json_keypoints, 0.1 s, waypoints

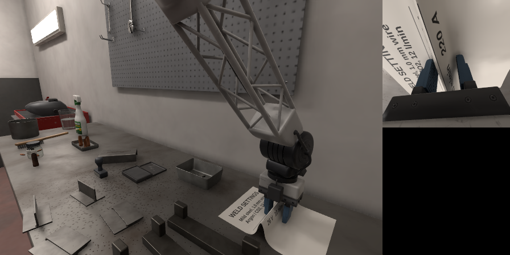R 752 -190 921, 0 -1 -100, -3 -100 1, 36. Camera 266 -312 1266, 72 65 -24, 67 -74 0
{"arm": {"points": [752.2, -189.9, 1040.7, 752.6, -162.6, 920.5, 750.7, -218.4, 920.8]}}

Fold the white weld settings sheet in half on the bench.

{"arm": {"points": [751.6, -190.4, 1053.5, 752.4, -166.7, 933.6, 750.8, -213.7, 933.5]}}
